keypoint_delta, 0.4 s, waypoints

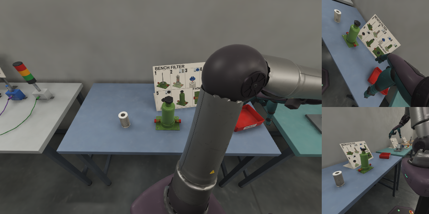R 385 435 377, 0 100 0, -47 0 88, 96, tips 15 -12 123, 23 106 124, 6 106 125, -10 40 66, -21 39 60. Base. Camera 742, 0 73 68, 100 0 0

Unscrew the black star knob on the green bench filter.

R479503512485499506516499493t500512501i500485501m500488500r500500500l500500500 B500500500
